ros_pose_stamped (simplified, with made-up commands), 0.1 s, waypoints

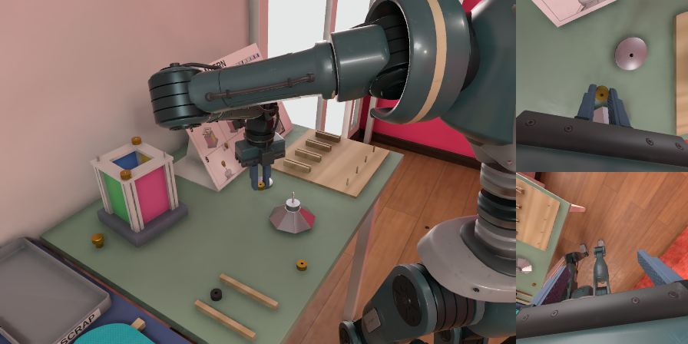R 357 -215 383, 0 0 -100, 0 -100 0, 110. L 338 370 44, 0 -1 -100, 28 -96 1, 20. Base. Camera -458 493 614, 82 -12 -55, -15 -99 0
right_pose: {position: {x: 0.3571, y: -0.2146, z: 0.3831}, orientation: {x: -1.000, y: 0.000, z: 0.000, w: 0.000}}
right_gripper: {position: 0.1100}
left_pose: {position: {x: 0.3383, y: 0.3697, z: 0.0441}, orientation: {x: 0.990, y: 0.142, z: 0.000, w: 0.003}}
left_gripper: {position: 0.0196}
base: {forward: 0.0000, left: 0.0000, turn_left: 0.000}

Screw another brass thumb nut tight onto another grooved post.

right_pose: {position: {x: 0.3573, y: -0.2146, z: 0.3825}, orientation: {x: -1.000, y: 0.000, z: 0.000, w: 0.000}}
left_pose: {position: {x: 0.3368, y: 0.3779, z: 0.0716}, orientation: {x: 0.977, y: 0.214, z: -0.003, w: 0.001}}
left_gripper: {position: 0.0113}
base: {forward: 0.0000, left: 0.0001, turn_left: 0.000}
